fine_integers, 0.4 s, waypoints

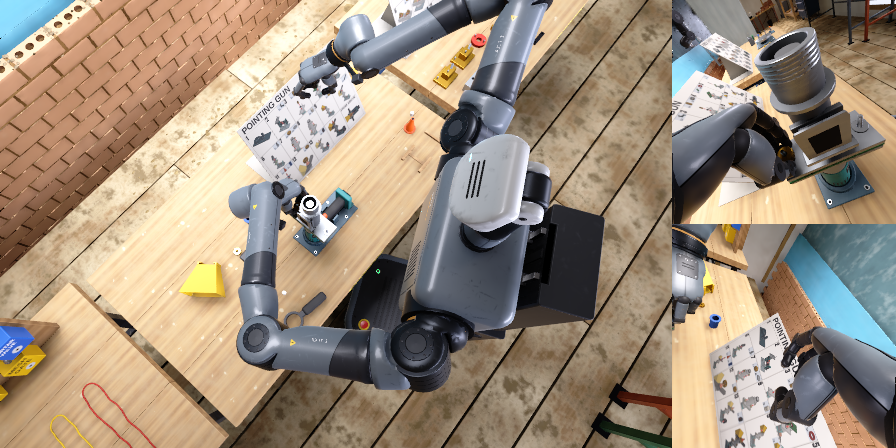R 470 -370 334, 0 0 -100, 94 34 1, 16, tips 17 24 108, 26 68 109, 6 44 75, -13 40 66. L 450 -97 181, -16 6 -99, 32 95 1, 15, tips 17 -32 123, 25 -65 124, 6 -62 124, -13 -41 60. Base. Camera 229 252 1302, 8 -28 -96, -96 -28 0
47016,-37035,33412,18077,25672,80,1568,1723,2365,10802,2589,6804,10908,560,4361,7472,-1313,4045,6643,44956,-9652,18137,-4808,-29328,-536,1530,1688,-3158,12292,2512,-6463,12418,560,-6214,12358,-1328,-4063,5992,0,0,0

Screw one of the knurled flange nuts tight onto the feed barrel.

46949,-37038,33429,17973,25721,18,1460,1723,2333,10805,2612,6775,10930,560,4363,7483,-1330,4001,6593,44912,-9698,18239,-15939,-25329,-1452,125,1821,-4171,11998,2510,-5848,12255,560,-5756,12181,-1334,-4203,5686,-4,3,-6
